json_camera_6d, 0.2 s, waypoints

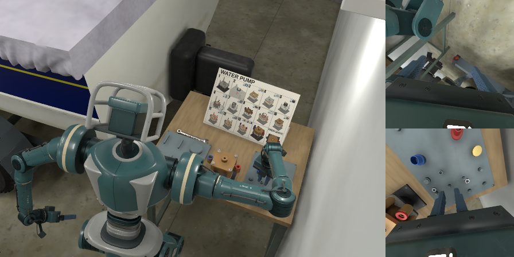R 309 229 1739, -6 69 72, 78 49 -40, 23. L -622 423 1933, 57 13 81, -82 -1 58, 110. Base. Camera 2283, 6 -69 -72
{"right": {"position": [0.309, 0.229, 1.739], "rotation": [0.625, -0.537, 0.568, 0.779, 0.485, -0.398], "gripper": 0.023}, "left": {"position": [-0.622, 0.423, 1.933], "rotation": [-0.087, 0.991, -0.101, -0.816, -0.013, 0.577], "gripper": 0.110}, "base": [0.000, 0.000, 0.000]}

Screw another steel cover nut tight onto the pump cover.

{"right": {"position": [0.337, 0.267, 1.736], "rotation": [0.298, -0.679, 0.671, 0.953, 0.254, -0.166], "gripper": 0.023}, "left": {"position": [-0.622, 0.423, 1.933], "rotation": [-0.087, 0.991, -0.101, -0.816, -0.013, 0.577], "gripper": 0.110}, "base": [0.000, 0.000, 0.000]}
